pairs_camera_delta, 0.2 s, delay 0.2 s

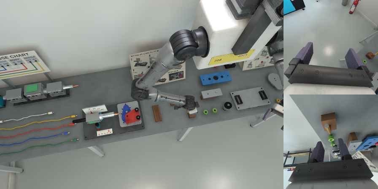R 360 103 1368, 41 31 86, -19 -89 42, 42. L 750 163 1120, -44 87 22, -82 -49 30, 94. Base. Camera 1411, -1 -42 -91

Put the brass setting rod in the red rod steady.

R: position x=+5 y=+11 z=+26 | L: position x=+0 y=+0 z=+0 | base forward=+0 left=+0 turn_left=+0.0
